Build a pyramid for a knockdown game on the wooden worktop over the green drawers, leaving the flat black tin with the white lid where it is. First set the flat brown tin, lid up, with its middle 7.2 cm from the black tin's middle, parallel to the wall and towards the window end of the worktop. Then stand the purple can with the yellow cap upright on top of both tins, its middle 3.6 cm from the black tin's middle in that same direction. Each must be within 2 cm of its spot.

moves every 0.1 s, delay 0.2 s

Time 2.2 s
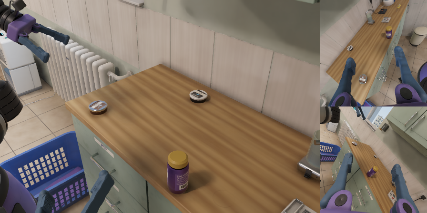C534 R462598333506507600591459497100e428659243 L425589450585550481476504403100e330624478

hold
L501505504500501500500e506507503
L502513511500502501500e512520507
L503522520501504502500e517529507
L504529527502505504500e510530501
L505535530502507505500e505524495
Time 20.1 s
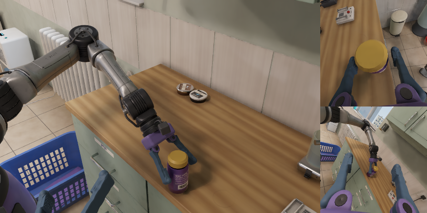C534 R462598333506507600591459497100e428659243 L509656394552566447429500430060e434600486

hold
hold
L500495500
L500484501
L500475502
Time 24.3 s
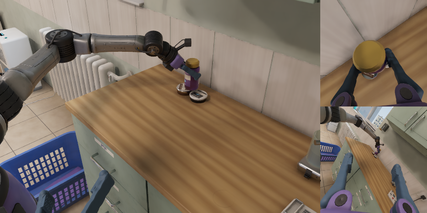C534 R462598333506507600591459497100e428659243 L529645516571567523530500405054e410607498

L501510503
L500507501
L500504500
L500503500500501500540
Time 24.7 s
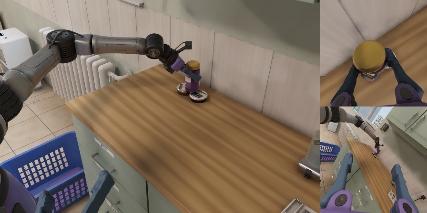C534 R462598333506507600591459497100e428659243 L530649517571567522530500405054e411607498

L500501500500501500540
L499501500500500500540
L500501500500500500540
L500501500500500500521
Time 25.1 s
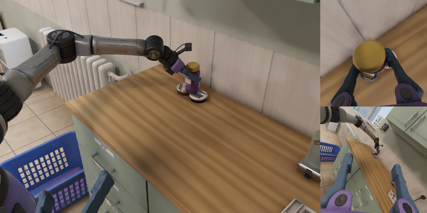C534 R462598333506507600591459497100e428659243 L530650517571567522529500404067e411607498

hold
hold
hold
L493493498
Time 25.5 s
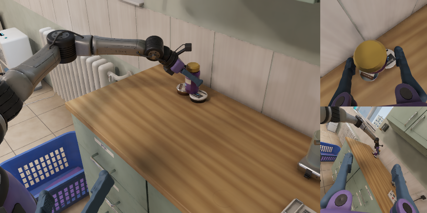C534 R462598333506507600591459497100e428659243 L530650517571567522530500404100e411607498

L484485495
L477478493
L472473491
L469471490
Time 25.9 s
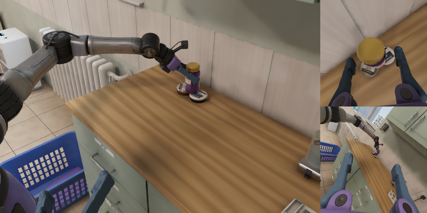C534 R462598333506507600591459497100e428659243 L524645515571566522530500404100e404610500

L469471490
L475476492
L481482494
L488489496
